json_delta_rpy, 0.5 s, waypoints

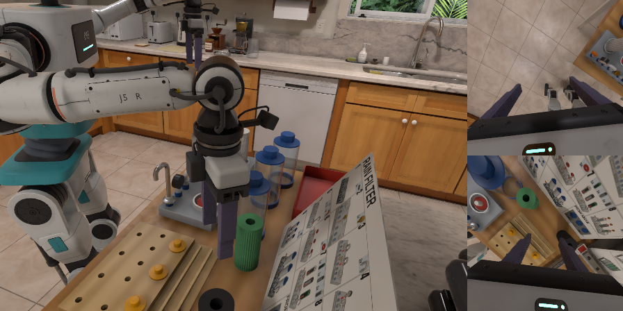R 471 -580 179, 2 1 -100, 22 -98 -1, 73. L 460 252 295, 0 0 -100, 21 -98 0, 128. Base. Camera 422 -960 536, 16 87 -47, 99 -15 5

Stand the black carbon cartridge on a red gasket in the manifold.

{"right": {"position": {"x": -6.8, "y": -62.7, "z": -19.8}, "rotation": {"roll": -0.4, "pitch": -0.7, "yaw": -21.8}}, "left": {"position": {"x": 0.1, "y": 0.1, "z": -0.1}}, "base": {"forward": 0.1, "left": 0.0, "turn_left": 0.0}}
